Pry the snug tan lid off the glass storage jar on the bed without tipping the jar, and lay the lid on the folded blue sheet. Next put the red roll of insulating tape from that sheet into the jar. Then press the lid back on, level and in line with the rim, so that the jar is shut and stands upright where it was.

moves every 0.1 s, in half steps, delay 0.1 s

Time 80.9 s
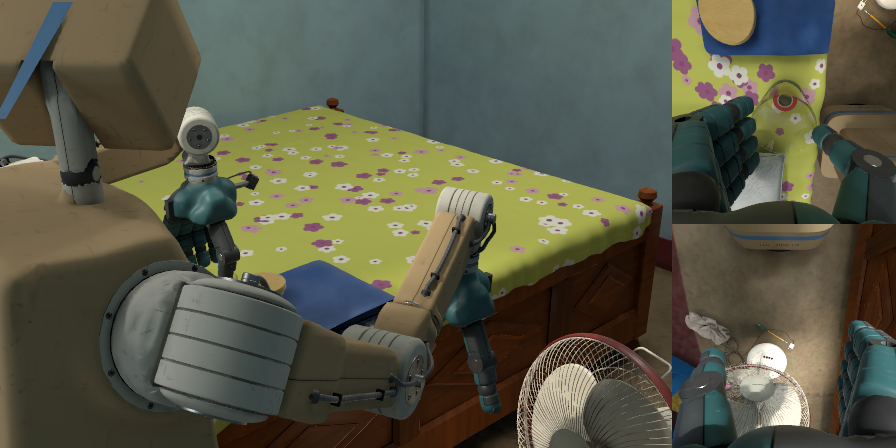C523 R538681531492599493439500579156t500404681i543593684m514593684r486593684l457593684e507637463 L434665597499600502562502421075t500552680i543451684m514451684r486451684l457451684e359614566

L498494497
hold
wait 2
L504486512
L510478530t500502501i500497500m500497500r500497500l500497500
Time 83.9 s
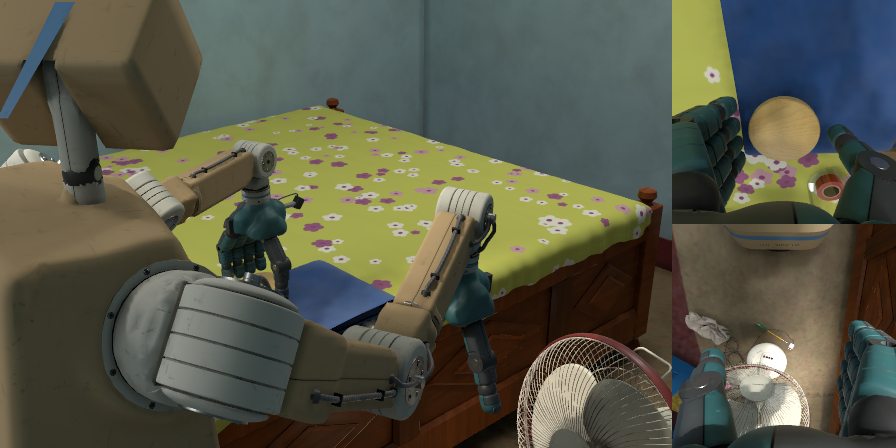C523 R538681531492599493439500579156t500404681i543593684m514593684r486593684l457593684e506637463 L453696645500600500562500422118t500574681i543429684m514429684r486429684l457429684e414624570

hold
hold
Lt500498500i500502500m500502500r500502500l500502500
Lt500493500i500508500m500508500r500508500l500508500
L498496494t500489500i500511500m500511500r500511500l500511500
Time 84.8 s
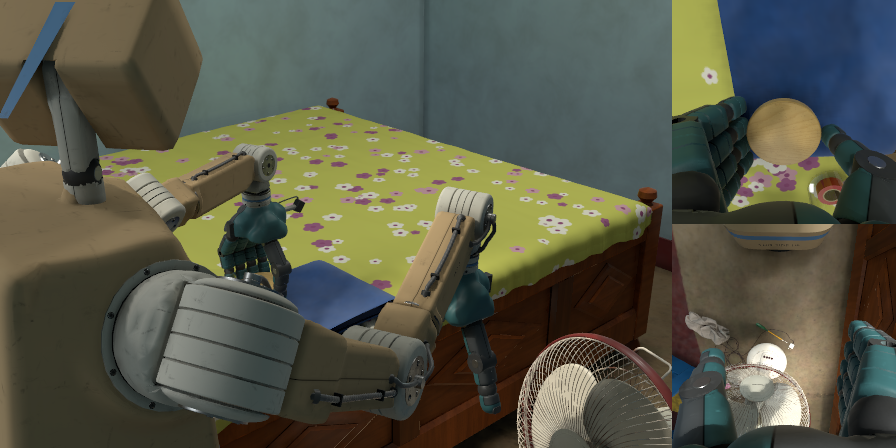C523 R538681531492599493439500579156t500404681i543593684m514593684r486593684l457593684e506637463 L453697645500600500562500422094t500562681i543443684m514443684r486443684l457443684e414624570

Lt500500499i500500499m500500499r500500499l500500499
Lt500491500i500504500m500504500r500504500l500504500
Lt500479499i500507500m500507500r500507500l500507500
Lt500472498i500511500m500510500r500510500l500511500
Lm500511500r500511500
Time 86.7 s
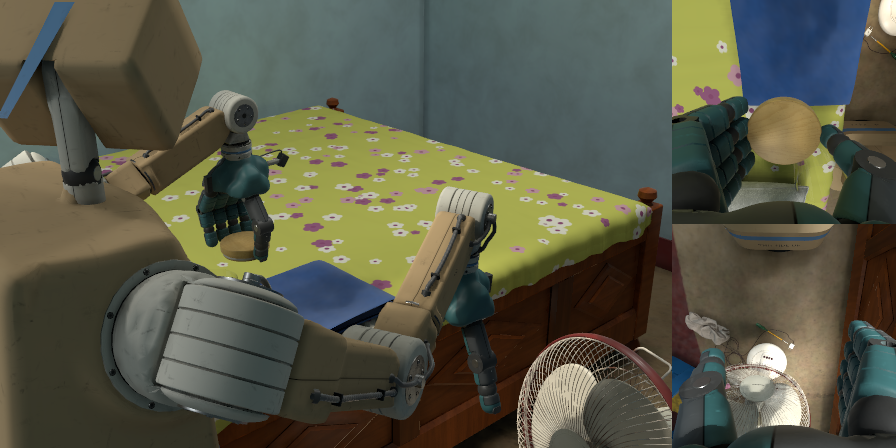C523 R538681531491599493439500579156t500404681i543593684m514593684r486593684l457593684e507637463 L446664627500600502562502421090t500560680i543444683m514444683r486444683l457444683e390623572

L467478418
L466488416
L467494418
L469498424t500476498
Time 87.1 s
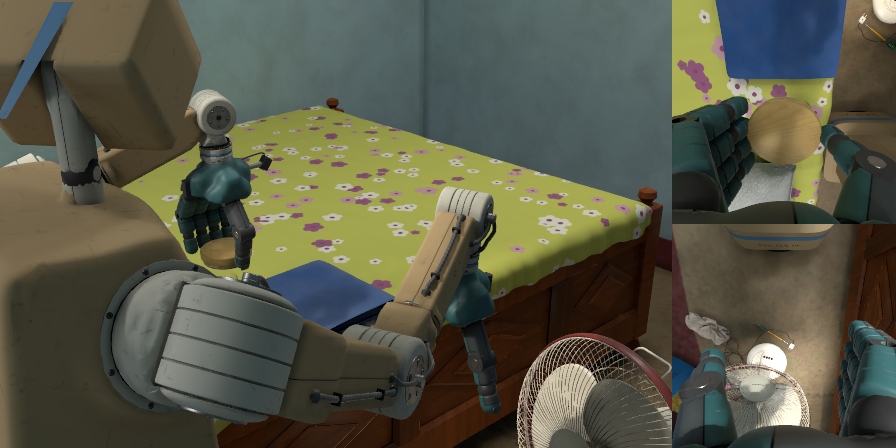C523 R538681531491599493439500579156t500404681i543593684m514593684r486593684l457593684e507637463 L439661609499600502562502421090t500560680i543444683m514444683r486444683l457444683e372619570

L474498437
L482504459
L489510478
hold
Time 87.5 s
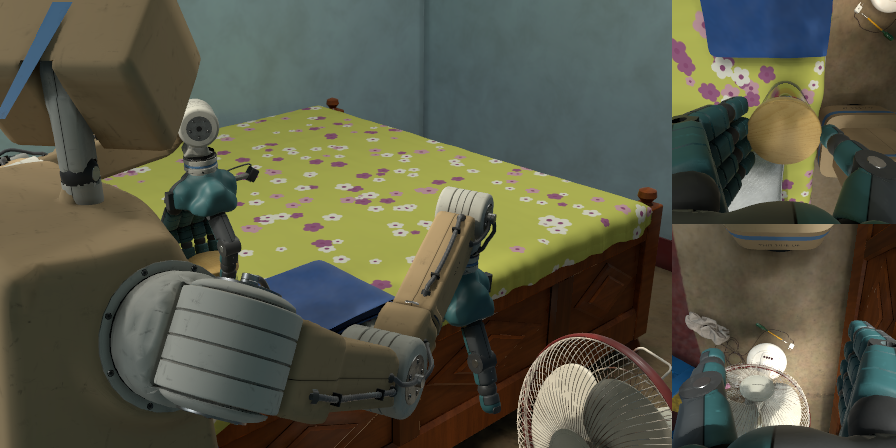C523 R538681531491599493439500579156t500404681i543593684m514593684r486593684l457593684e507637463 L434663597500600501562501421090t500560680i543444683m514444683r486444683l457444683e359612567

L498498497499500498500
hold
hold
L498502497
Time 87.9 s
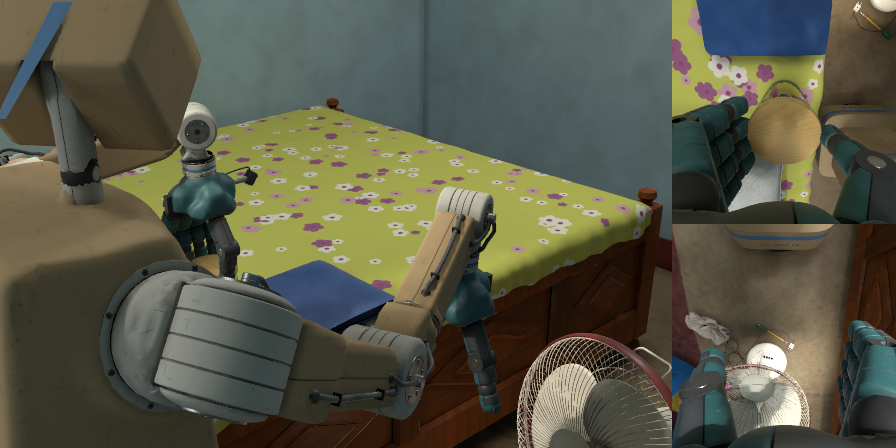C523 R538681531492599493439500579156t500404681i543593684m514593684r486593684l457593684e507637463 L434663597500600500562500421090t500560680i543444683m514444683r486444683l457444683e358611567

L495506496503500500500
L495510496
L498512497
L500514497
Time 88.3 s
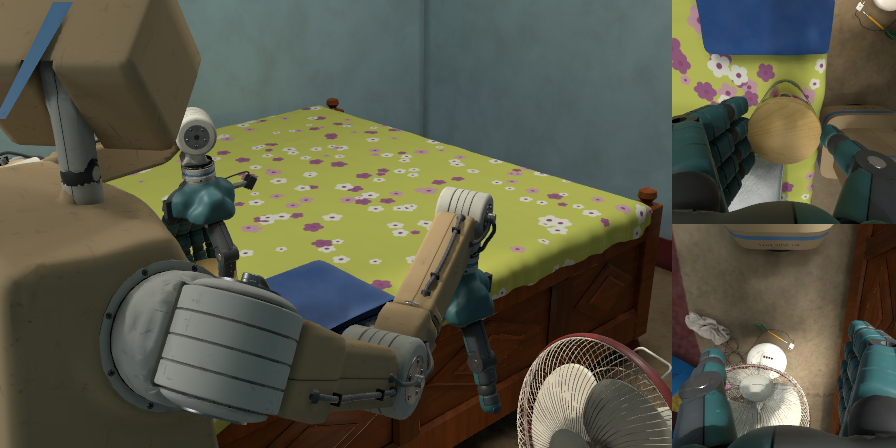C523 R538681531492599493439500579156t500404681i543593684m514593684r486593684l457593684e507637463 L434666597500600501562501421090t500560680i543444683m514444683r486444683l457444683e358613566

L499514498
L498514497
L498518497
L498518497
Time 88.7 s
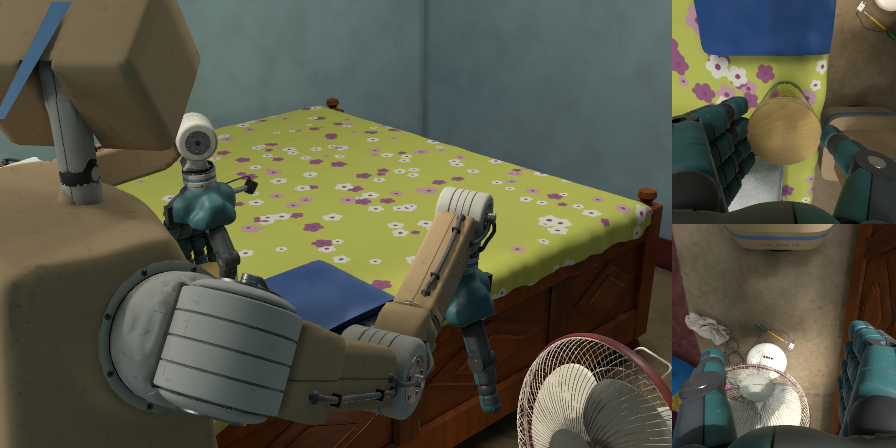C523 R538681531492599494439500579156t500404681i543593684m514593684r486593684l457593684e507636463 L434668597500600502562502421090t500560680i543444683m514444683r486444683l457444683e358615565

L498520497
hold
L498518497t500478499i500510500m500510500r500510500l500510500
L498512497t500479499
L498506497
hold
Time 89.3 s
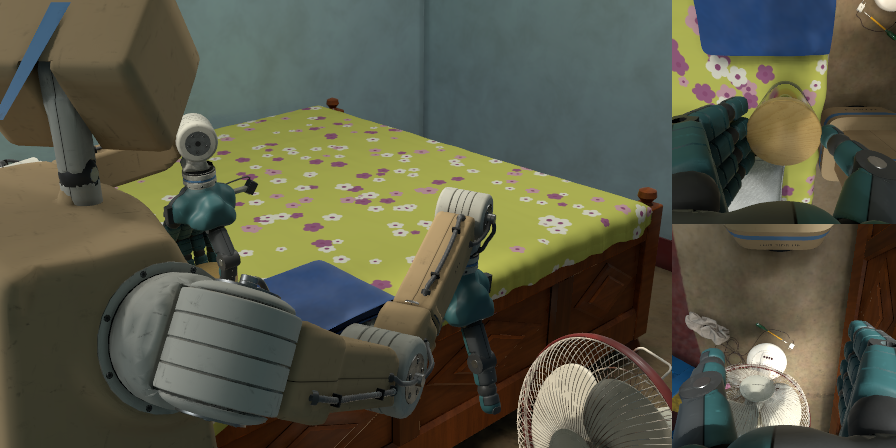C523 R538682531491599493439500579156t500404681i543593684m514593684r486593684l457593684e507636463 L434668597500600502562502421090t500560680i543444683m514444683r486444683l457444683e358615565

hold
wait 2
L498502497
L498500497t500484500i500508500m500508500r500508500l500508500
Lt500495500i500503500m500503500r500503500l500503500
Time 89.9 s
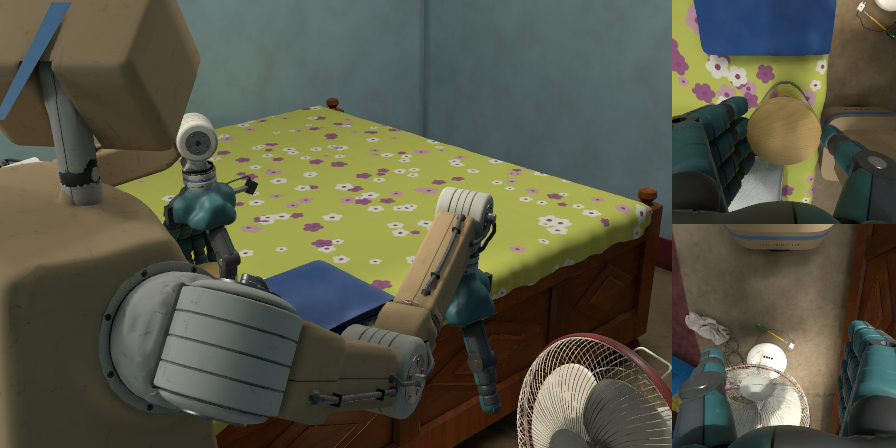C523 R538681531492599493439500579156t500404681i543593684m514593684r486593684l457593684e507636463 L434668597500600502562502421090t500560680i543444684m514444684r486444684l457444684e358615565

L498500497t500501500i500499500m500499500r500499500l500499500
Lt500501500i500498500m500498500r500498500
Lt500501500i500498500m500498500r500498500l500498500
Lt500502500i500497500m500497500r500497500l500498500
Lt500505500i500495500m500494500r500495500l500495500
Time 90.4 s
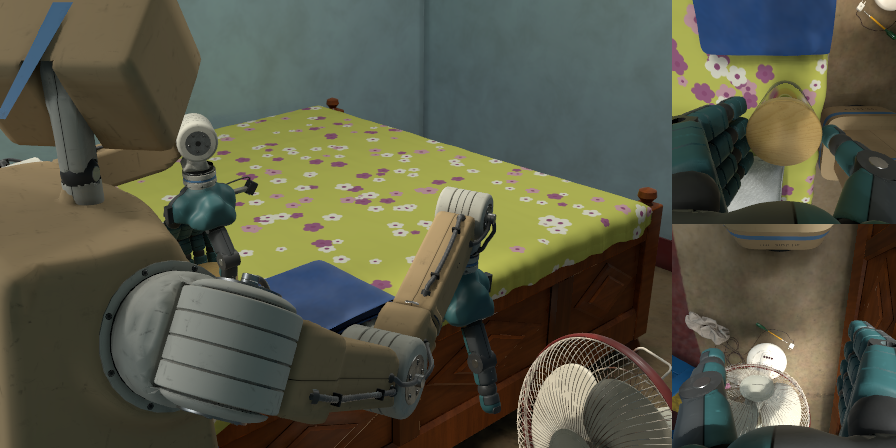C523 R538681531492599493439500579156t500404681i543593684m514593684r486593684l457593684e507637463 L434668597500600501562501421095t500563680i543442684m514442684r486442684l457442684e358615565

Lt500512500i500490500m500487500r500490500l500490500
Lt500512501i500489500m500488500r500489500l500489500
Lt500509501
hold
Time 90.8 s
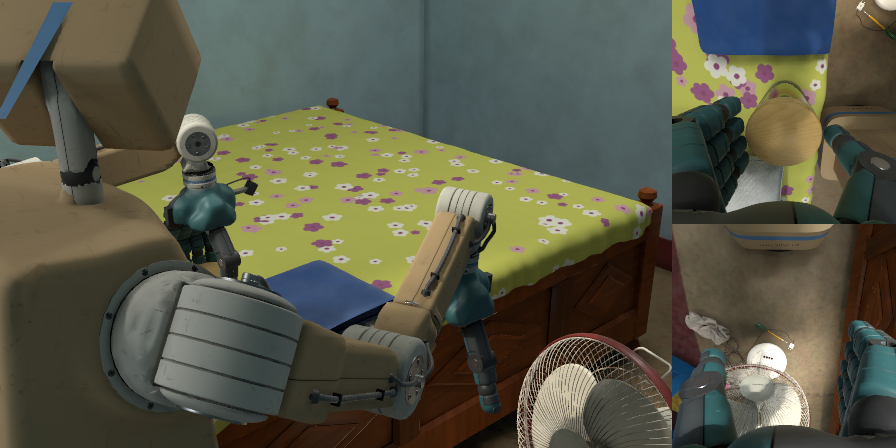C523 R538681531492599493439500579156t500404681i543593684m514593684r486593684l457593684e507637463 L434668597500600501562501421111t500570680i543433684m514433684r486433684l457433684e358615565

Lt500501500i500498500m500498500r500498500l500498500
L499492498
L499480498
L499464498t500503500i500497500m500497500r500497500l500497500
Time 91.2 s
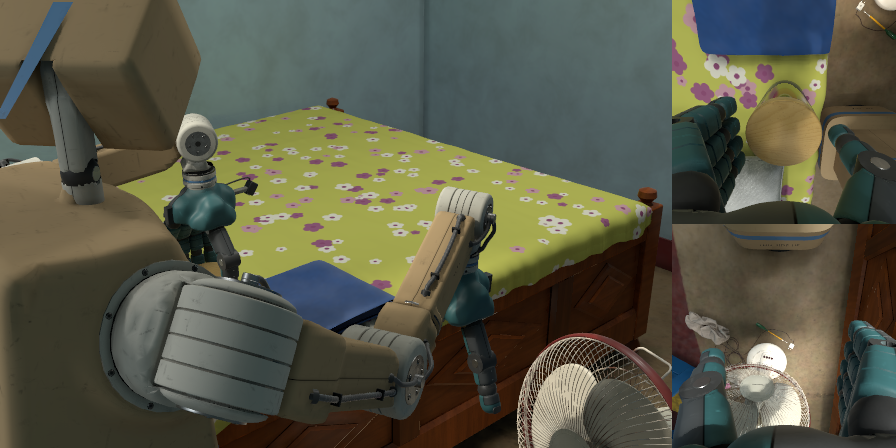C523 R538681531492599493439500579156t500404681i543593684m514593684r486593684l457593684e507637463 L434668597500600501562501421120t500575680i543429684m514429684r486429684l457429684e358615565

L500444500t500509500i500491500m500491500r500491500l500491500
L504430502t500513500i500489500m500489500r500489500l500489500
L508426504t500516501i500488501m500488501r500488501l500488501
L510432507t500514501i500489501m500489501r500489501l500489501
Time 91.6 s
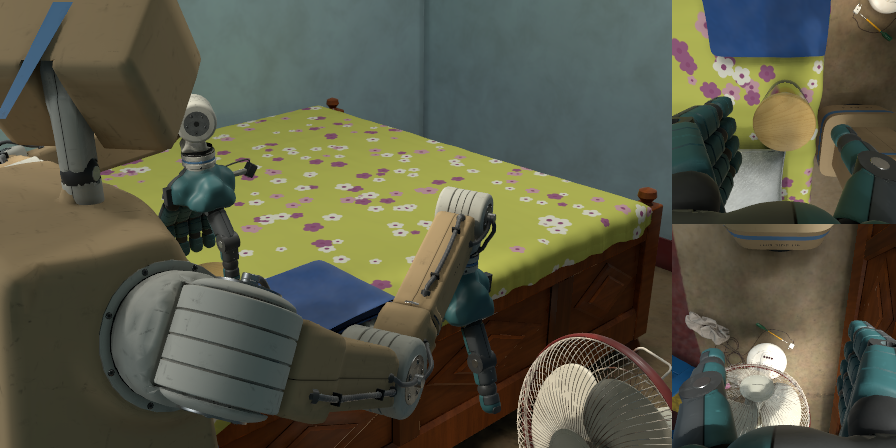C523 R538681531492599493439500579156t500404681i543593684m514593684r486593684l457593684e507637463 L435656598500600502562501421137t500583681i543420684m514420684r486420684l457420684e359605569

L508448507
L505464504t500506499i500492499m500492499r500492499l500492499
L502480499
hold
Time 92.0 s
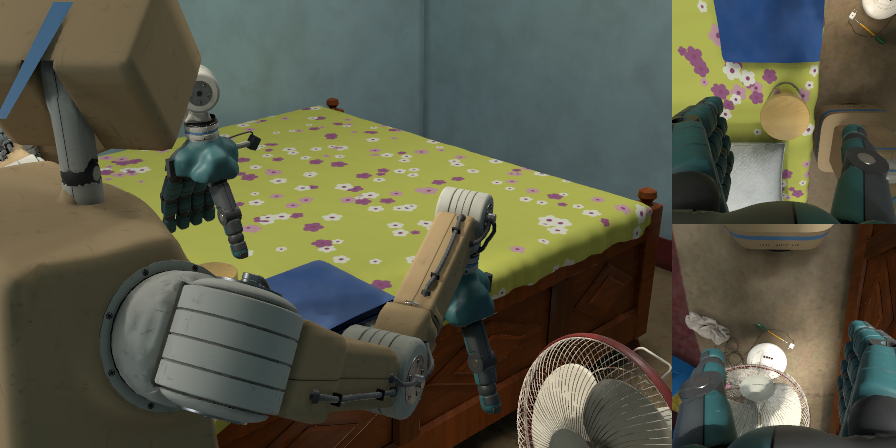C523 R538681531492599493439500579156t500404681i543593684m514593684r486593684l457593684e507637463 L437646600500600501562501421156t500595681i543409684m514409684r486409684l457409684e363603570

L498496497
hold
hold
hold
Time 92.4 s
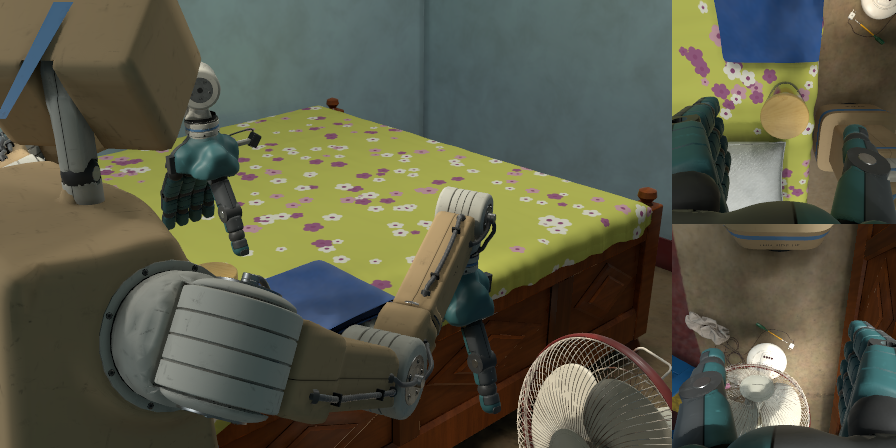C523 R538681531492599493439500579156t500404681i543593684m514593684r486593684l457593684e507637463 L437646600500600501562501421156t500596680i543407684m514407684r486407684l457407684e363603570

hold
hold
hold
hold
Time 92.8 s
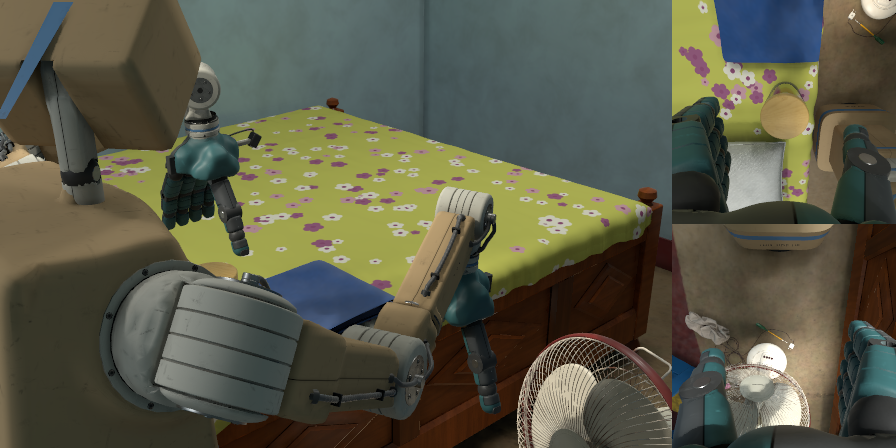C523 R538681531492599493439500579156t500404681i543593684m514593684r486593684l457593684e507637463 L437646600500600501562501421156t500596680i543407684m514407684r486407684l457407684e363603570

done
